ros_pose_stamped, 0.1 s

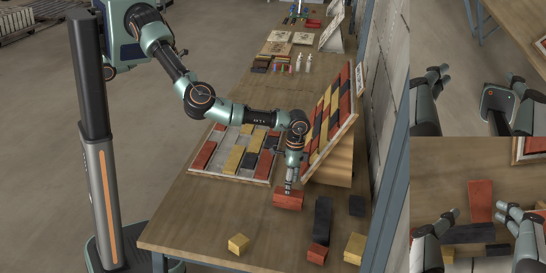R 414 -651 952, 0 0 -100, 70 72 0, 65, tips 0 -41 145, 12 41 146, -12 40 146. L 399 288 1010, 40 14 -91, 16 -98 -8, 102, tips 0 60 146, 12 -59 147, -12 -59 147. Base. Camera -351 -1623 1791, 36 80 -48, 91 -41 0
right_pose: {position: {x: 0.4135, y: -0.6506, z: 0.9521}, orientation: {x: -0.376, y: -0.927, z: 0.000, w: 0.002}}
right_gripper: {position: 0.0648}
right_thumb: {thumb_x: 0.0000, thumb_y: -0.0414, thumb_z: 0.1451}
right_index: {index_x: 0.0115, index_y: 0.0410, index_z: 0.1462}
right_middle: {middle_x: -0.0115, middle_y: 0.0401, middle_z: 0.1462}
left_pose: {position: {x: 0.3991, y: 0.2885, z: 1.0104}, orientation: {x: -0.974, y: -0.068, z: -0.207, w: 0.057}}
left_gripper: {position: 0.1017}
left_thumb: {thumb_x: 0.0000, thumb_y: 0.0598, thumb_z: 0.1458}
left_index: {index_x: 0.0115, index_y: -0.0593, index_z: 0.1467}
left_middle: {middle_x: -0.0115, middle_y: -0.0588, middle_z: 0.1467}
base: {forward: 0.0000, left: 0.0000, turn_left: 0.000}

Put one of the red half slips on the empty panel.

right_pose: {position: {x: 0.4144, y: -0.6495, z: 0.9524}, orientation: {x: -0.376, y: -0.927, z: 0.000, w: 0.002}}
right_gripper: {position: 0.0649}
right_thumb: {thumb_x: 0.0000, thumb_y: -0.0416, thumb_z: 0.1451}
right_index: {index_x: 0.0115, index_y: 0.0413, index_z: 0.1462}
right_middle: {middle_x: -0.0115, middle_y: 0.0399, middle_z: 0.1462}
left_pose: {position: {x: 0.3999, y: 0.2895, z: 1.0099}, orientation: {x: -0.974, y: -0.068, z: -0.207, w: 0.056}}
left_gripper: {position: 0.1020}
left_thumb: {thumb_x: 0.0000, thumb_y: 0.0593, thumb_z: 0.1454}
left_index: {index_x: 0.0115, index_y: -0.0589, index_z: 0.1467}
left_middle: {middle_x: -0.0115, middle_y: -0.0594, middle_z: 0.1472}
